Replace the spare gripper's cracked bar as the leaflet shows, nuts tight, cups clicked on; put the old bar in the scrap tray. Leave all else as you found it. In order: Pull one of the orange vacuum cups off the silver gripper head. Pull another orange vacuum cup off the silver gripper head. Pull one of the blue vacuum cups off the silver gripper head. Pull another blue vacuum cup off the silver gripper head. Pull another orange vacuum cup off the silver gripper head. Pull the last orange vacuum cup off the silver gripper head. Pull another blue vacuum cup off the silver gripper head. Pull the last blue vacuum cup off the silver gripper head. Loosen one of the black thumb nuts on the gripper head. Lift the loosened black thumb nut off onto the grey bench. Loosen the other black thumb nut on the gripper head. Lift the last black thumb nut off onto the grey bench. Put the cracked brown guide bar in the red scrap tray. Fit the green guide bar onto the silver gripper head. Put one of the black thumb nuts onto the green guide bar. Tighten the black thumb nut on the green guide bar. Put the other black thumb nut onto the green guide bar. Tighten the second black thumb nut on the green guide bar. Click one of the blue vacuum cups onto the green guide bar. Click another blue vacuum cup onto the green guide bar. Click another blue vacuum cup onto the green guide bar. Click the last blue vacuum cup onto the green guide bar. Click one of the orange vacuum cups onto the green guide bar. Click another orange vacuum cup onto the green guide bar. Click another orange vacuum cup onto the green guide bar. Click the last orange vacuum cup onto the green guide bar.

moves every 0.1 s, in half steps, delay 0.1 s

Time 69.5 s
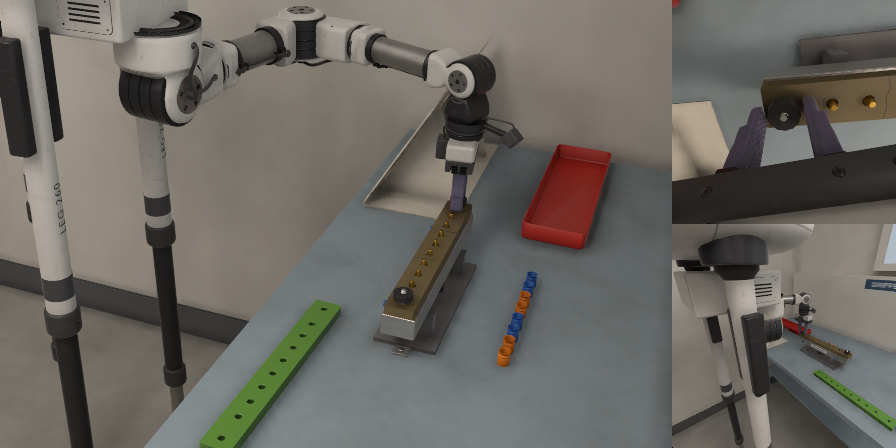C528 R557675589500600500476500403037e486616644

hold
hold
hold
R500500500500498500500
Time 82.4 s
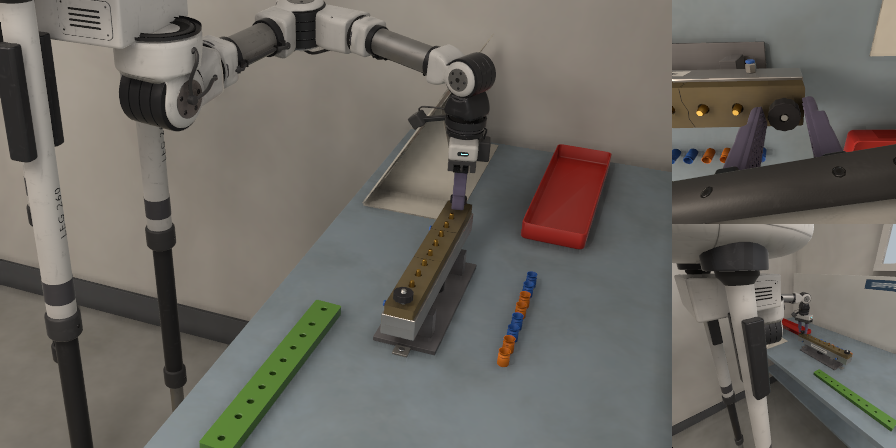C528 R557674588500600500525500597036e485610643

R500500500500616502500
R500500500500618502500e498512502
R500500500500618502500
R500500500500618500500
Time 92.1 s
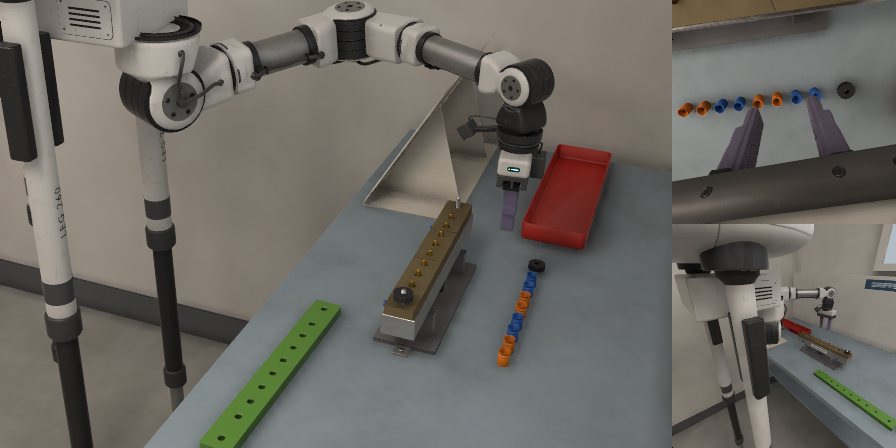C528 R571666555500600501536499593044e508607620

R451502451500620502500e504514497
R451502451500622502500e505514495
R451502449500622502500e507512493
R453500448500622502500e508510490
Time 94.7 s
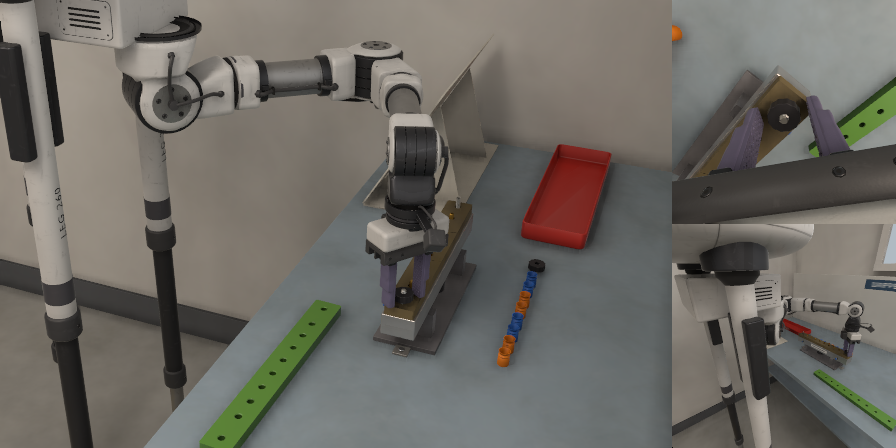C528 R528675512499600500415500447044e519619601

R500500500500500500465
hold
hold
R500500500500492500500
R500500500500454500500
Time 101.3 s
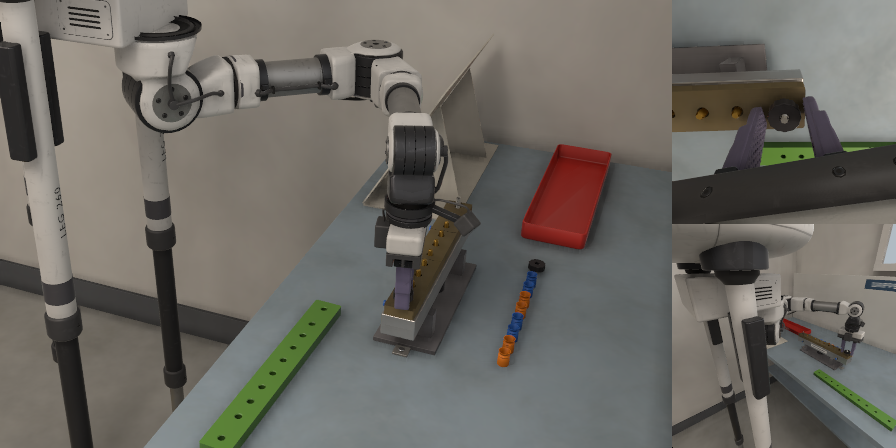C528 R528675512500600500472500404037e519618602

R500498500500618500500
R500500500500592500500
R500500500500550500500
hold
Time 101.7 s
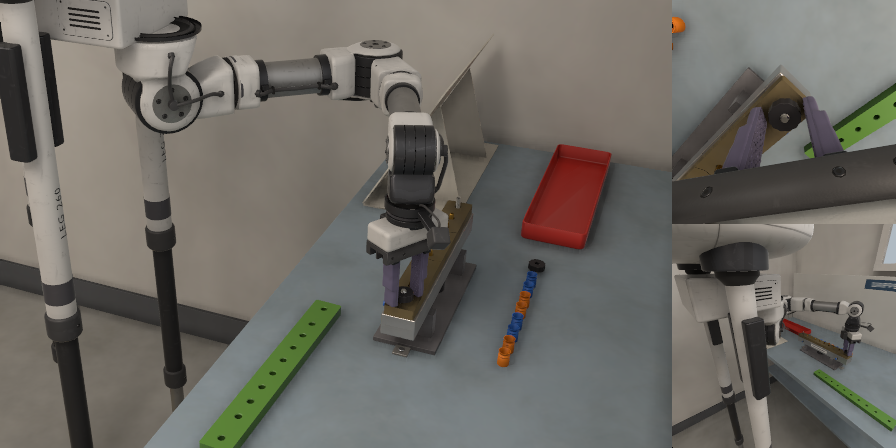C528 R528675512500600500417500444037e519619602

hold
hold
R500500500500500500463
hold
hold
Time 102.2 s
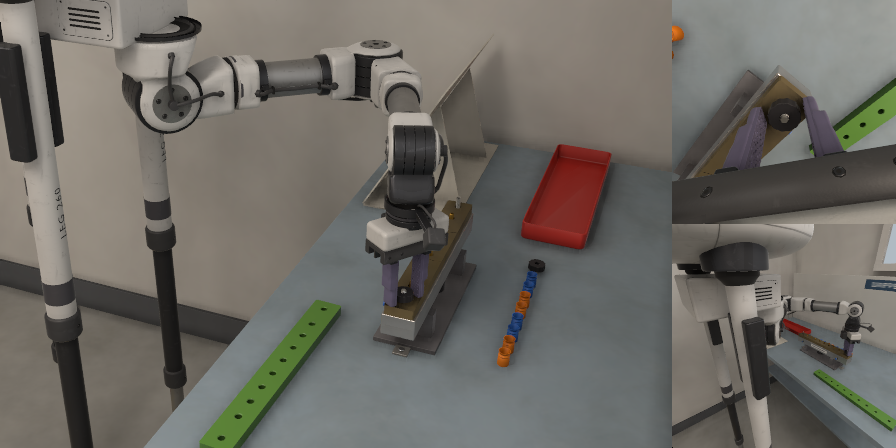C528 R528675512500600500415500447036e519618602

hold
hold
hold
R500500500500474500500
R500500500500432500500e502506498
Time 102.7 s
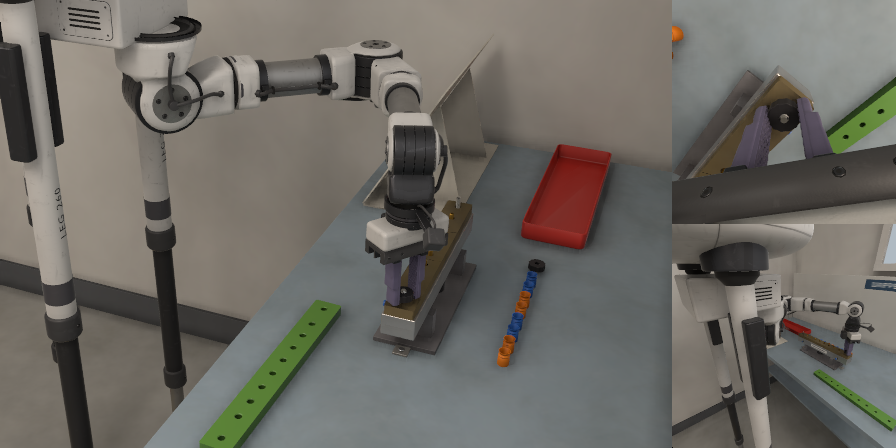C528 R528675512500600500416500446027e519618602

R500500500500398500500
R500500500500386500500
R500500500500384500500
R500500500498382500500
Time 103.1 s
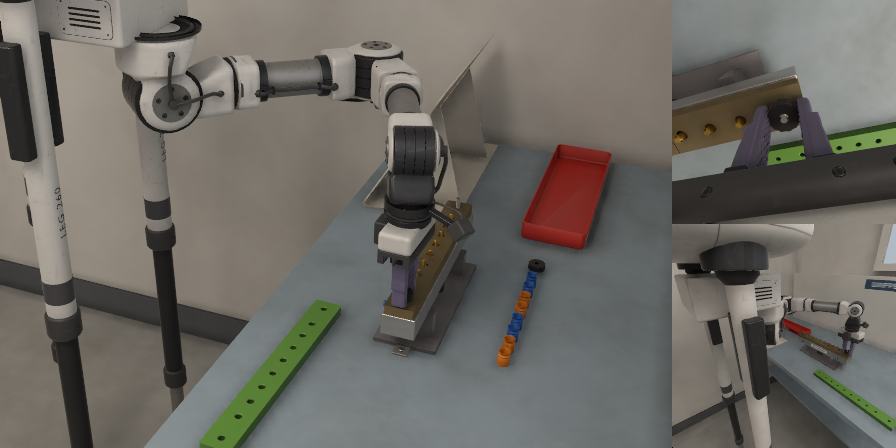C528 R528675512500600500468500405027e519619601

R500500500498382500500
R500500500498382500500
R500498500498384498500e499504504
R500498500498384498500
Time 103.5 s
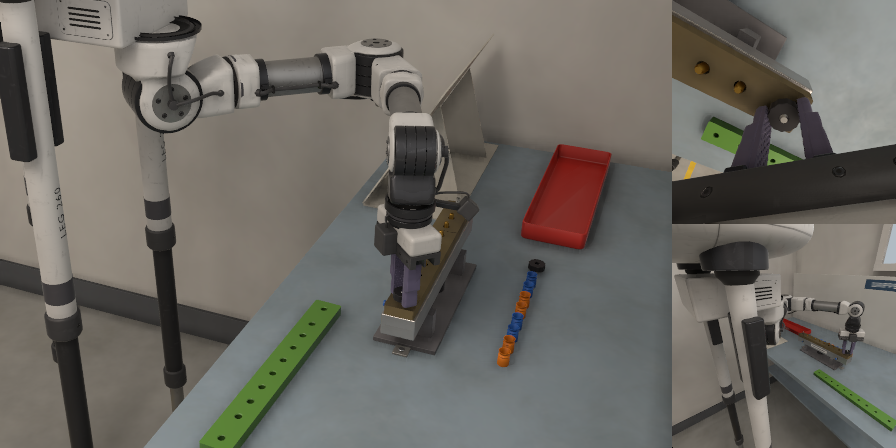C528 R528675512499600501547501412027e519618601

R500498500498382498500
R500498500498382498500
R500498500498382498500
R500498500497384496500
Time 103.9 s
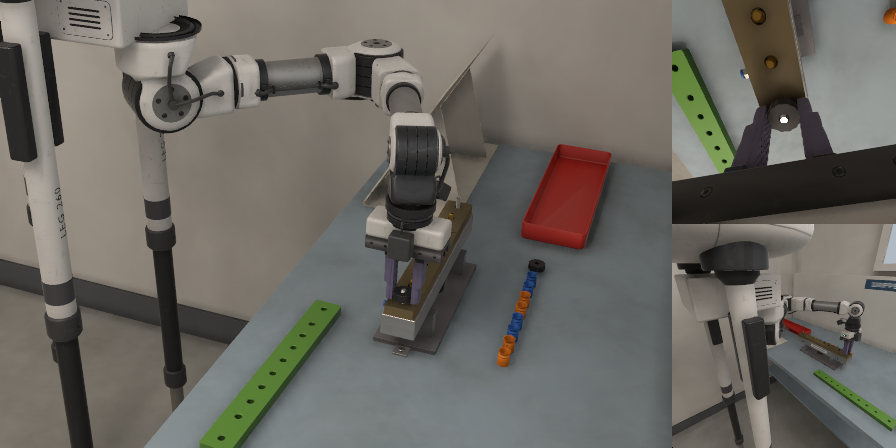C528 R528675512499600501596501472027e519618601

R500498500499384496500
R500498500499384496500e499500504
R500498500500382498500
R500498500500382498500
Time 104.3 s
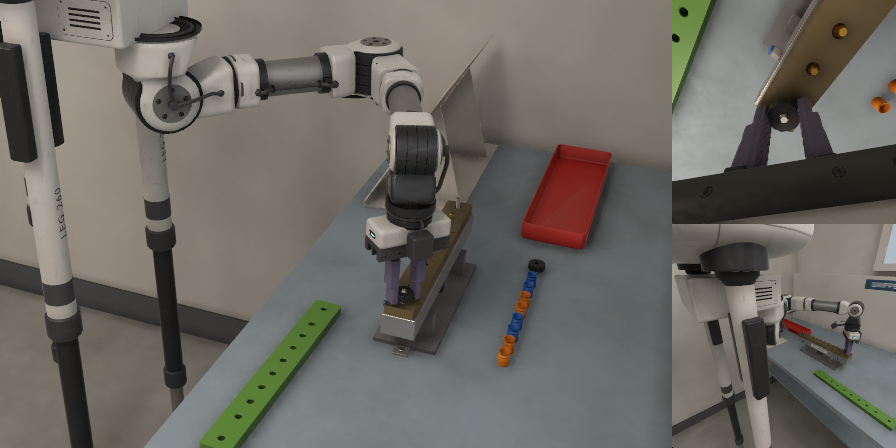C528 R528675512499600500587501550027e519617602

R502498500500382498500
R502498500500384498500
R502498500500384498500e500494500
R502498500500382498500
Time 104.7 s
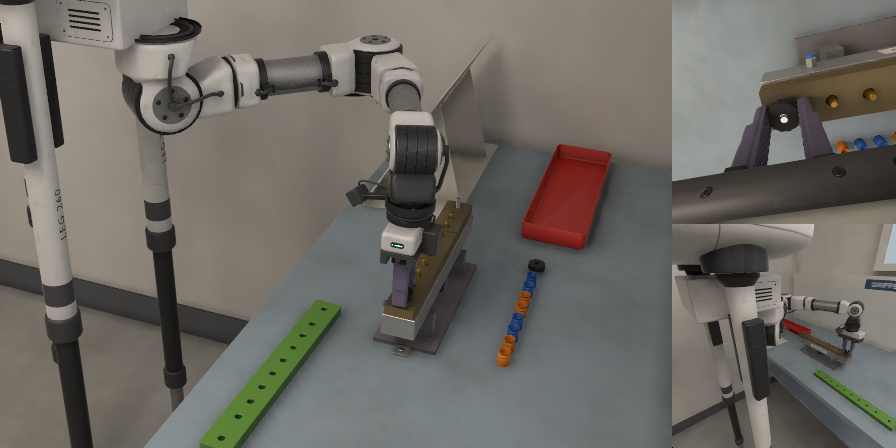C528 R528675512499600500524500597027e519616602

R502498500500382498500
R502498500500382498500e500496500
R502498500500382498500
R502496500500382498500
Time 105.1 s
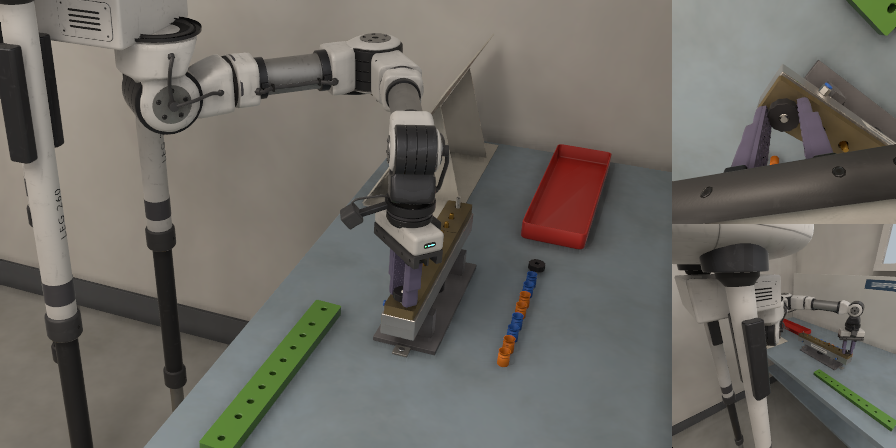C528 R528675512499600500446499584027e519616602

R500496500500408498500
R500496502500450498500
hold
hold
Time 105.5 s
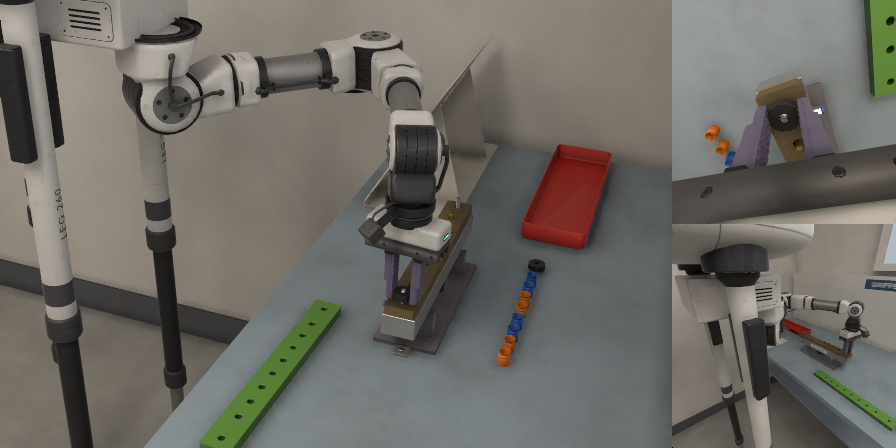C528 R528675512499600500411499546027e518615602

hold
R500500500500500500500
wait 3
R500500500500500500514
R500500500500500500510
hold
hold
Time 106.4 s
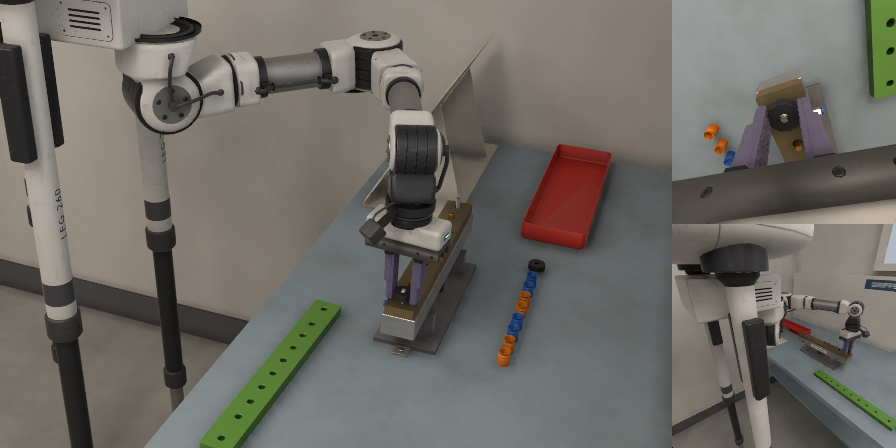C528 R528675512499600500411499546027e519615602

hold
hold
R500500502500518498500
R500500502502560498500
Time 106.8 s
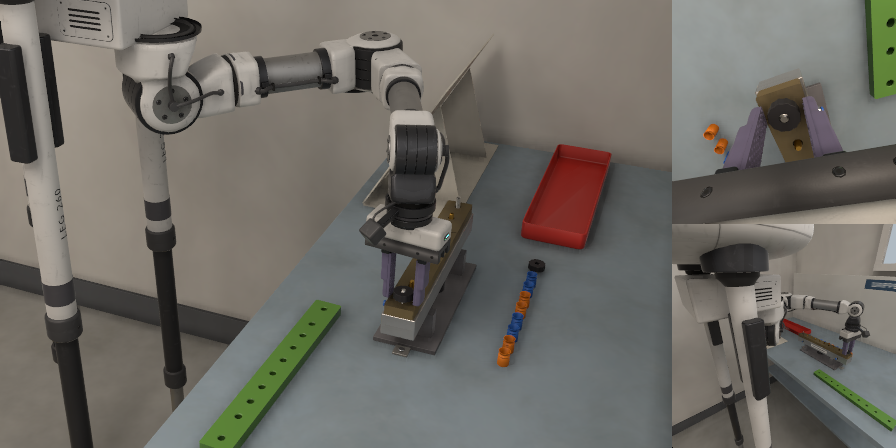C528 R528675512499600500411499546037e519615602

R500500502502596500500
R500500500502614500500
R500500500500616500500
R500500500500618500500e500510500
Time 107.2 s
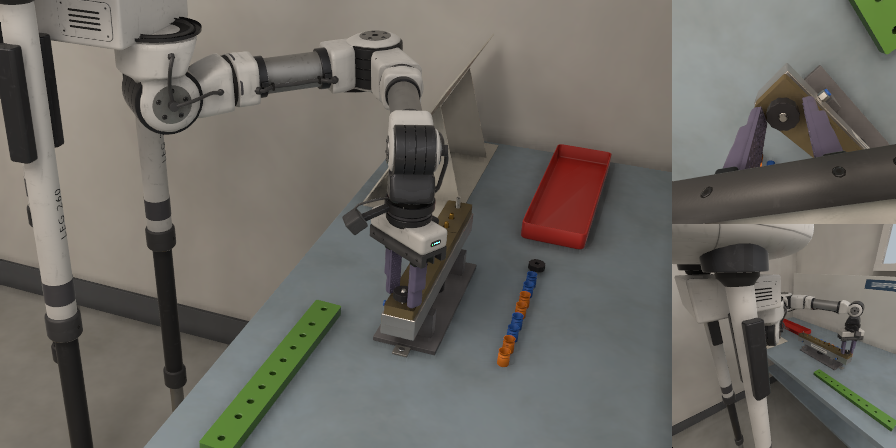C528 R528675512500600501448499585037e519615602

R500500500500618500500
R500500500502616500500
R500500500502616500500
R500500500502616500500
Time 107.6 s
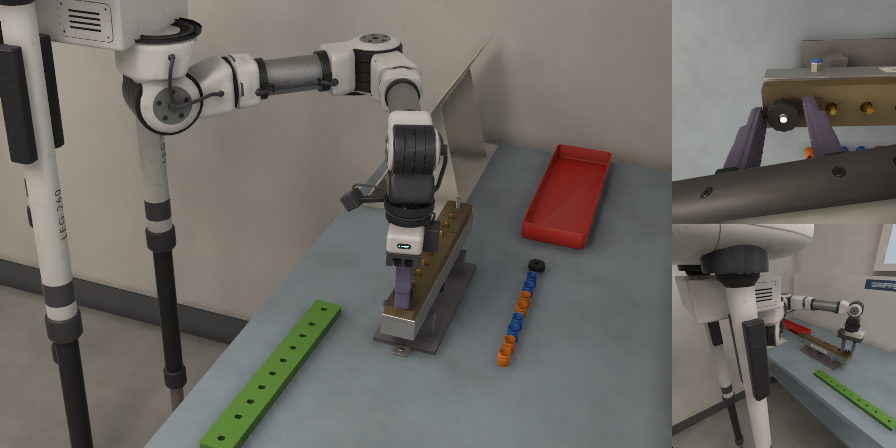C528 R528675512500600500526500597037e518616602

R500500500500618502500e500508500
R500500500500618502500
R500500500500618500500
R500500500500616500500
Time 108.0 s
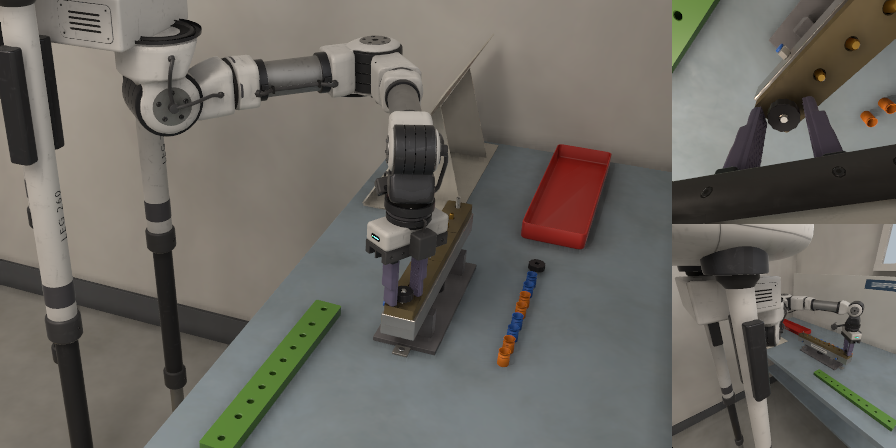C528 R528675512500600500588500548037e519617602

R500500500502616500500
R500500500502616500500e502508498
R500500500502618500500
R500500500500618500500
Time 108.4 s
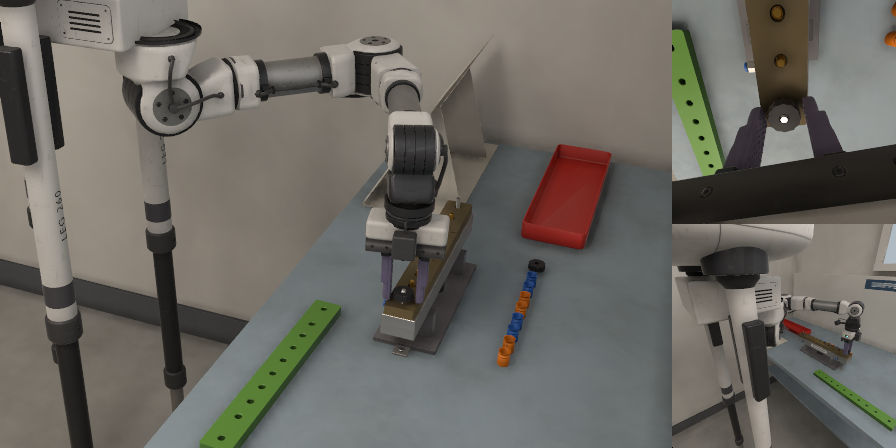C528 R528675512500600500596500471037e519617602

R500502500500616500500
R500500500500616500500e500504498
R500500500502616500500
R500500500502618500500
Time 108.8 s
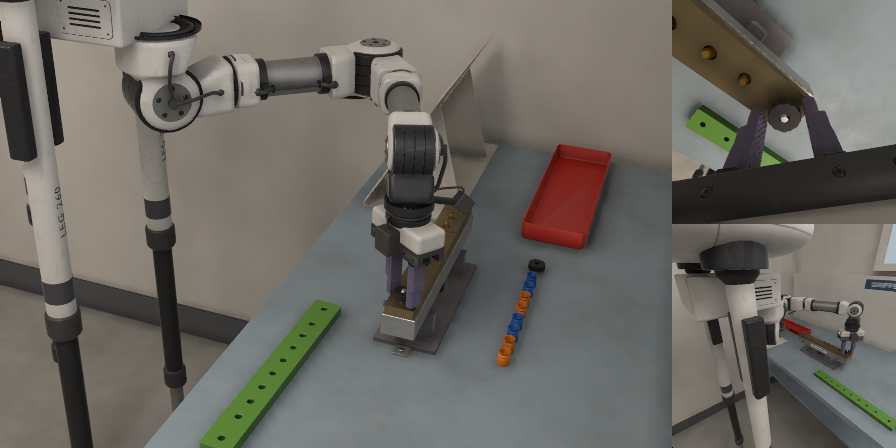C528 R528675512500600500545500411037e519618602

R502498500502618500500
R500500500502618502500e502508498
R500500500502616502500
R500500500500616500500
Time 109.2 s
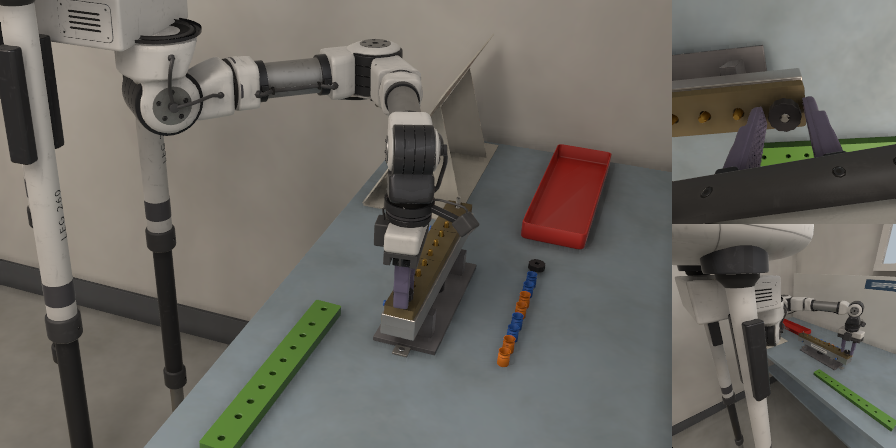C528 R528675512500600500466500406037e519618602

R500500500500600500500
R500500500500560500500
hold
hold
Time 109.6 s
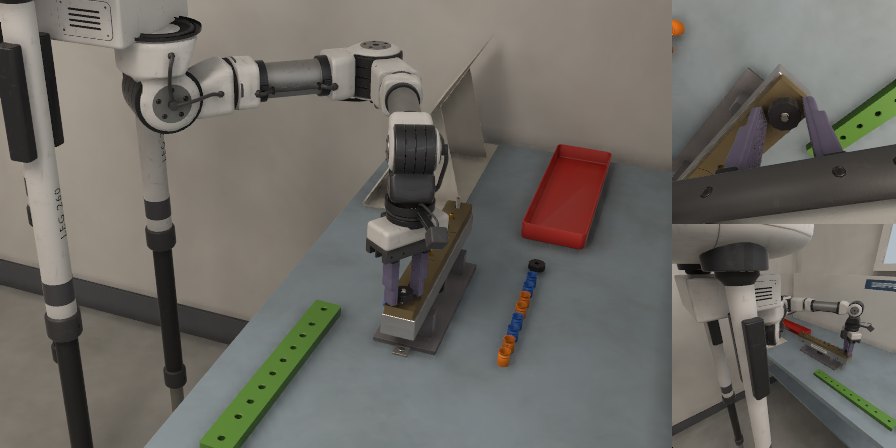C528 R528675512500600500416500445037e519619602

hold
R500500500500500500463
hold
hold
hold
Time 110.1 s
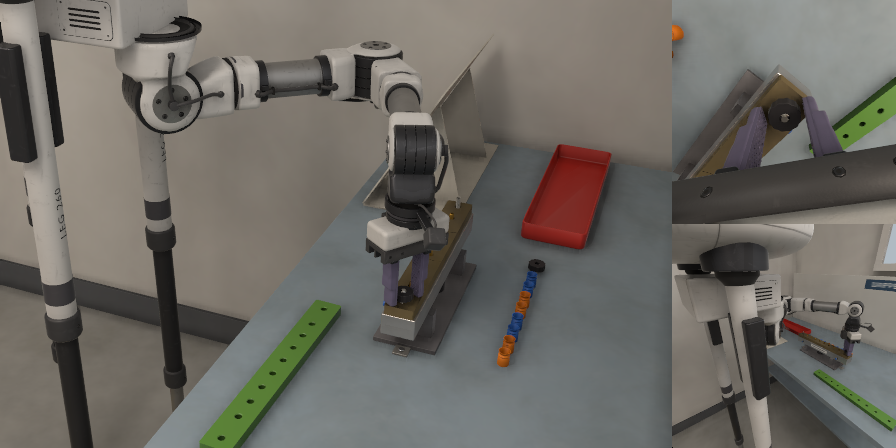C528 R528675512500600500415500447033e519619602

hold
hold
R500500500500482500500
R500498500500442500500
R500498500500404500500e500504502
